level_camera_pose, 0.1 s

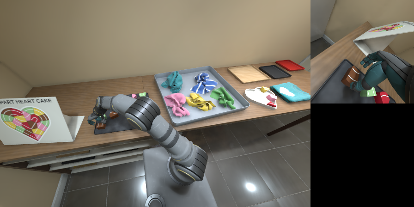R -368 607 314, 0 100 0, -100 0 -7, 55, tips 12 5 104, 18 74 105, 4 73 105. Base. Head -10 52. Camera 676, 0 79 62, 100 0 0
R408652328500600500400500493055t500500500i500500500m500500500 B500500500 E500500

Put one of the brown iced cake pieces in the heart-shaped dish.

R408653328500600500400500493056i500499500
